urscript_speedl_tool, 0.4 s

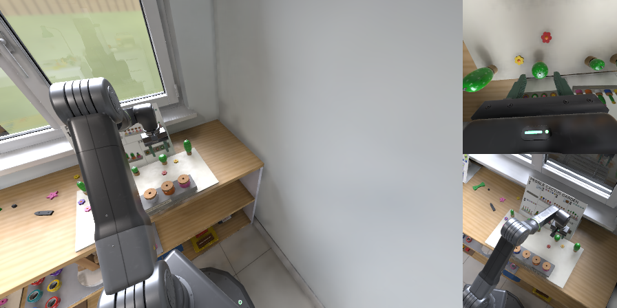R -366 605 659, 0 100 0, -85 0 -53, 57. Base. Camera 702, 0 69 73, 100 0 0

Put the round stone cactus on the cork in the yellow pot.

speedl(in_tool([0.001, 0.002, 0.092, 0.00, 0.00, 0.00]), a=5)
rq_move(100)
set_base([0.000, 0.000, 0.000])
